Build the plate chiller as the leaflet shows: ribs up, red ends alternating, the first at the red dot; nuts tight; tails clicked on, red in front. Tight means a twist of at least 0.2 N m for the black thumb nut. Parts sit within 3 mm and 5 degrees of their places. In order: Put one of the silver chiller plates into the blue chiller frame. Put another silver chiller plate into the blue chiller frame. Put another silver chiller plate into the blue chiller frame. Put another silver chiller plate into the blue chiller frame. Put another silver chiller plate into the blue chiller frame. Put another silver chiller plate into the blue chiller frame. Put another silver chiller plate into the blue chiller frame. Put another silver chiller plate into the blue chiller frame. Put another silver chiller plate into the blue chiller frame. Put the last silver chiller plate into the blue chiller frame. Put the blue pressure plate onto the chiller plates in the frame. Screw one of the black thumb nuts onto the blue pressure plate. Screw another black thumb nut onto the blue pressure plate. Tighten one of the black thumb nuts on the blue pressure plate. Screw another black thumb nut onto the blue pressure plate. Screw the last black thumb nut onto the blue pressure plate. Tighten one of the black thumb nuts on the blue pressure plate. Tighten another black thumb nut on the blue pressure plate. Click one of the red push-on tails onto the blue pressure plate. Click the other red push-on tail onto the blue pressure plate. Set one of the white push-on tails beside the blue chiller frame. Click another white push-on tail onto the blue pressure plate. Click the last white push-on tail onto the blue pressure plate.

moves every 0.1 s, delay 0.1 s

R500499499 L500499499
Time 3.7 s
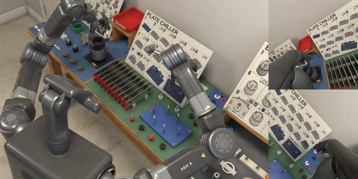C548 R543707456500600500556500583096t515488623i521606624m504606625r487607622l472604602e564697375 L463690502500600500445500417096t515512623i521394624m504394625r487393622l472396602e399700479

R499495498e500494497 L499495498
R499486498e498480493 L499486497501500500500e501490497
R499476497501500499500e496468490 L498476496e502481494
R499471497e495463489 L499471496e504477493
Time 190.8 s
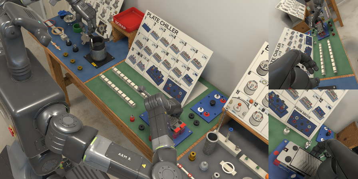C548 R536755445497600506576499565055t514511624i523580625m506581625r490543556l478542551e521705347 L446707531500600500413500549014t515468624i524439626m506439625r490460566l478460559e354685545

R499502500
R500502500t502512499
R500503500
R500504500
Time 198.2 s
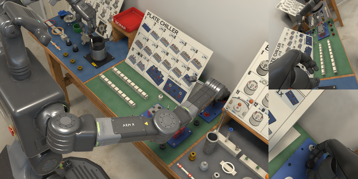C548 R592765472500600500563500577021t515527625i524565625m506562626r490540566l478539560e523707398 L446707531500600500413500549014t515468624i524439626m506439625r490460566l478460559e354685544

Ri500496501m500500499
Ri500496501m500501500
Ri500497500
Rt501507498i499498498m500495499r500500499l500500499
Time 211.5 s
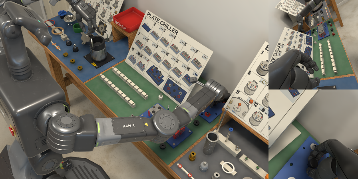C548 R593766472499600500564500577013t515531624i524559625m506558625r490541557l478541551e523708398 L446707531500600500413500549014t515468624i524439626m506439625r490460566l478460559e354685544

R498485499
R499489499
hold
hold
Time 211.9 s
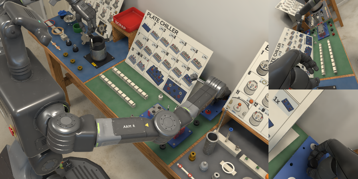C548 R592762472500600500564500577013t515531624i524559625m506558625r490543556l478542551e524707397 L446707531500600500413500549014t515468624i524439626m506439625r490460566l478460559e354685544

hold
R498485500e503491498
R497472499500502500500e505486493
R492459496500506500500e507482483
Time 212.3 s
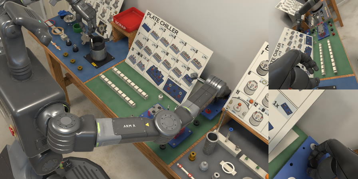C548 R592757472499600500565500576013t515531624i524559625m506558625r490543556l478542551e525704395 L446707531500600500413500549014t515468624i524439626m506439625r490460566l478460559e354685544

R486454493500510500500e508482477
R484448492500513500500e507478478
R484447491500514500500e505478482
R482448490500516500500e503479484
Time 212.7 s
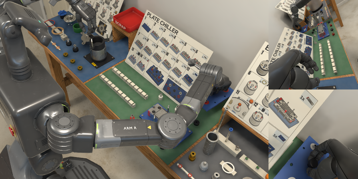C548 R586738469500600500577500564013t515531624i524559625m506558625r490543556l478542551e528696386 L446707531500600500413500549014t515468624i524439626m506439625r490460566l478460559e354685544

R478454488500518500500e503481487
R476465488500519500500e501485487
R475477487500519500500e501490491
R475487488500519501500e500495493
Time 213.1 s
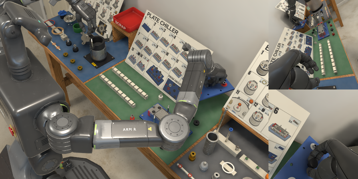C548 R577724465500600501591499542013t515531624i524559625m506558625r490543556l478542551e529690380 L446707531500600500413500549014t515468624i524439626m506439625r490460566l478460559e354685544

R475493489500520501500e500497497
R475497490500520500500e500498500
R475498490500520500500e500499502
R475498489500519501500e500499504
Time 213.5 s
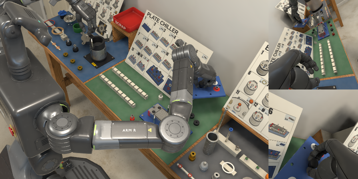C548 R567723460501600502599499515012t515531624i524558625m506558625r490543556l478542551e529689378 L446707531500600500413500549014t515468624i524439626m506439625r490460566l478460559e354685544

R475497489499519501500e500500505
R475498488499519500500e500500507
R475499488500520500500e500500507
R474502488500520500500e500495506
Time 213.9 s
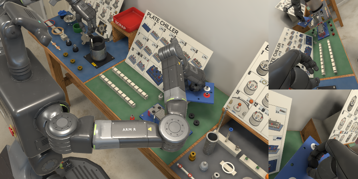C548 R557723456501600502599499487012t515531624i524558625m506558625r490543556l478542551e529689380 L446707531500600500413500549014t515468624i524439626m506439625r490460566l478460559e354685545

R474506488500519501500e500489505
R474511488499519501500e500488505
R475517487499520501500e499490508
R475525488500520501500e499494509
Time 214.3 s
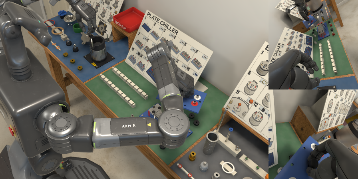C548 R546728451501600501592499461012t515531624i524558625m506558625r490543556l478542551e529686382 L446707531500600500413500549014t515468624i524439626m506439625r490460566l478460559e354685545

R475530488500519500500e499496509
R477531489500517500500e499497511
R480525491500515500500e499496510
R486518493500511501500e499496509
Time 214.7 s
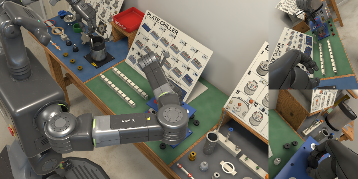C548 R537741447502600501579499439012t515531624i524558625m506558625r490543556l478542551e528684385 L446707531500600500413500549014t515468624i524439626m506439625r490460566l478460559e354685544

R491513495500507501500e500497504
R496507497e500497502
R499503498e499496503
Re499495502
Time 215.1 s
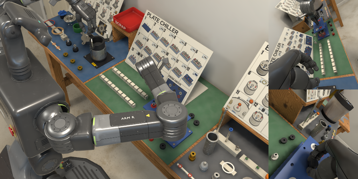C548 R535745446501600501575500434012t515531624i524558625m506558625r490543556l478542551e528683387 L446707531500600500413500549014t515468624i524439626m506439625r490460566l478460559e354685545

hold
R499498499
hold
hold
R501499499500501501500
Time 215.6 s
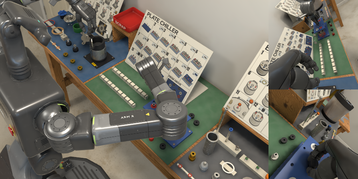C548 R535746446501600501575500434012t515531624i524558625m506558625r490543556l478542551e528682387 L446707531500600500413500549014t515468624i524439626m506439625r490460566l478460559e354685544

R501500499500501502500e500495501
R501500499e500493501
R501500499e499492503
R500500498e499493502
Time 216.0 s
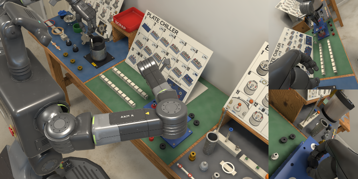C548 R535747446499600501575501434012t515531624i524558625m506558625r490543556l478542551e528680387 L446707531500600500413500549014t515468624i524439626m506439625r490460566l478460559e354685545

R499500498e499493502
R499501498e499494503
R500500499e499493502
R500501499e499496503
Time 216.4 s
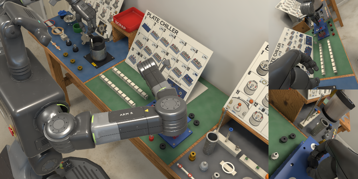C548 R535748446499600501575501434012t515531624i524558625m506558625r490543556l478542551e528678388 L446707531500600500413500549014t515468624i524439626m506439625r490460566l478460559e354685545

R500502499
R500503499
R499503499
R499503499
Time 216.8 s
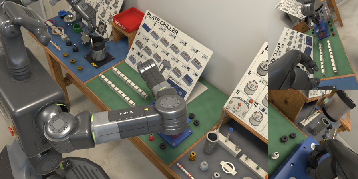C548 R535750446499600501575501434012t515531624i524558625m506558625r490543556l478542551e528678389 L446707531500600500413500549014t515468624i524439626m506439625r490460566l478460559e354685544

R500503499
R500504499
R500504499
R499504499
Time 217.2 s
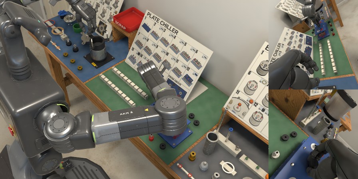C548 R535752446499600501575501434012t515531624i524558625m506558625r490543556l478542551e528680389 L446707531500600500413500549014t515468624i524439626m506439625r490460566l478460559e354685544

R499504499
R499503499
R500501498
R500499498
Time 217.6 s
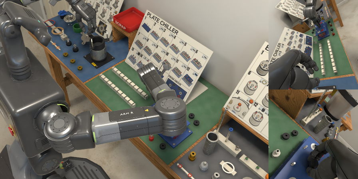C548 R535754446499600501575501434012t515531624i524558625m506558625r490543556l478542551e528681389 L446707531500600500413500549014t515468624i524439626m506439625r490460566l478460559e354685544

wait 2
R499500499t501511497i499495499m500495498
Rt499500500i500499500m500499500
Rt500499500i500501500m500501500
Rt500498500i500502500m500502500
Rt500498500i500503500m500503500
Rt500497500i500503500m500503500
Rt500491500i500511500m500513500r500499504l500499501
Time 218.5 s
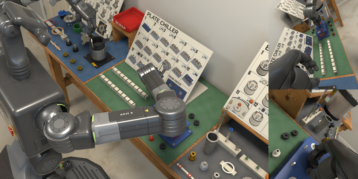C548 R535754446499600501575501434016t515529624i525561625m506560625r490543556l478542551e528681389 L446707531500600500413500549014t515468624i524439626m506439625r490460566l478460559e354685544

Rt500487500i499515500m501517500l501498505
Rt500486500i500516500m501517500r500498507l500499504
Rt501492500i499512500m501512500l500499503
Rt500501500i499507500r500500503l500500502
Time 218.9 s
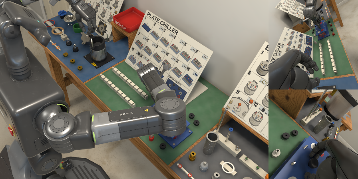C548 R535754446499600501575501434046t515516624i524577625m506577624r490541563l478540555e528681389 L446707531500600499413500549014t515468624i524439626m506439625r490460566l478460559e354685545

Rt500505500m500503500r500500502
Ri499500501m500500501r500500502l500500502
Ri500503501m500503501r500499503l501499503
Rt501510499i500497501m500497500r500499500l501500501
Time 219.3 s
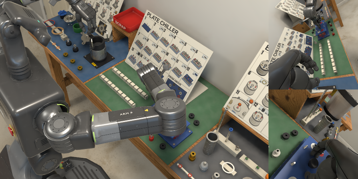C548 R535754446500600501575501434044t515520624i523579625m506579625r490541565l478539558e528681389 L446707531500600500413500549014t515468624i524439626m506439625r490460566l478460559e354685545

Rt501517496i500492499m500492498r500500497l501500498
Rt502520495i500489499m499489498r500500497
Rt501515496i500488498m499490498r500500497
Rr500500497l500501498
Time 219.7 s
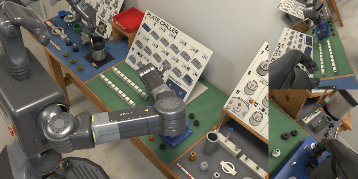C548 R535754446500600501575501434023t516532622i523570624m506569623r490540563l479540556e528681390 L446707531500600499413500549014t515468624i524439626m506439625r490460566l478460559e354685545

Rt500507499i500497500m500498501l501501498
Rt500503500i500501501m501501501r500500497l500501498
Rt500500501i500502501m501502501r500500497l500501498
R502492497t500499501i500504501m500503501l500500498
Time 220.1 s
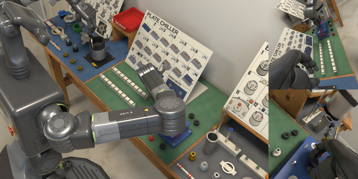C548 R535755446499600501575501434020t516532623i523566624m506568624r490540559l479541553e528681389 L446707531500600500413500549014t515468624i524439626m506439625r490460566l478460559e354685545

R502481498t500498501r499501499l500500499
R500474490500497500500t499492501i501503501r500500505l500499504
R496475474500491500500t499489500i501503501m500503501l500499505e501482468
R493483460500486500500t500490500l500499504
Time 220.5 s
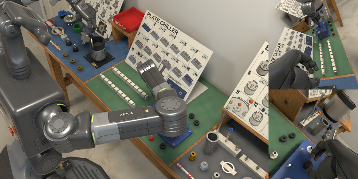C548 R534746442499600501578501438032t515524624i524571625m506571625r490540562l478540556e528676383 L446707531500600499413500549014t515468624i524439626m506439625r490460566l478460559e354685545

R492492453500482500500t500496500i500502500r500500502
R492501453499482500500r500500502l500500502
R492506453499482499500
R493514463500486499500t500501500r500500502
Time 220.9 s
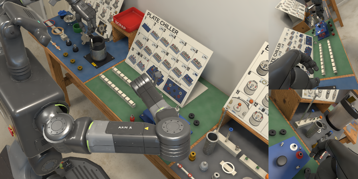C548 R531746423500600500591500460038t515520624i524573625m506573625r490540565l478540558e526676360 L446707531500600500413500549014t515468624i524439626m506439625r490460566l478460559e354685544

R495525478500492500500e495512477
R498528491l501499501e500510496
R500522498500499500500
R500514499
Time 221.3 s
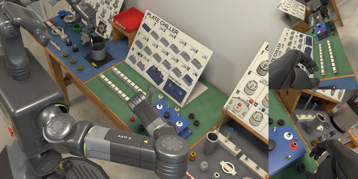C548 R530756417500600500594500467037t515521624i524573625m506573625r490540566l479539560e525680354 L446707531500600500413500549014t515468624i524439626m506439625r490460566l478460559e354685545

R500507500
hold
hold
hold
hold
